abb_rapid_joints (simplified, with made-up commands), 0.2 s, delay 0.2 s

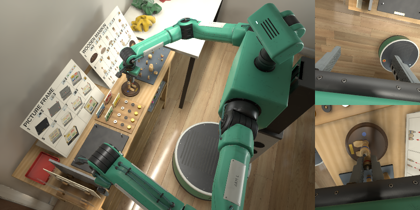R joints 67 15 -78 74 -113 89 150, 654 -32 82, 0 0 -100, 100 -5 0, 16. L joints 11 104 -4 106 105 -94 15, 436 564 366, 0 0 -100, 0 -100 0, 110. Torso joints 650. Base. Camera 245 717 1252, 15 -48 -86, -93 -36 4
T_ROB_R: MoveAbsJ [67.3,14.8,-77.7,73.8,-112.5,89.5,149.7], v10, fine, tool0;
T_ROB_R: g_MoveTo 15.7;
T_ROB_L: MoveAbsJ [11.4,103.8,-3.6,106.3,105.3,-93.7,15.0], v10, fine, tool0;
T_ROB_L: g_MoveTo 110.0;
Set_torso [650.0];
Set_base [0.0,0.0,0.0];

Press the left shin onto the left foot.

T_ROB_R: MoveAbsJ [66.7,14.5,-78.0,72.8,-113.0,88.5,149.2], v20, fine, tool0;
T_ROB_R: g_MoveTo 0.0;
T_ROB_L: MoveAbsJ [11.1,103.8,-3.4,106.2,105.3,-93.7,15.0], v10, fine, tool0;
Set_base [-0.1,0.2,0.0];
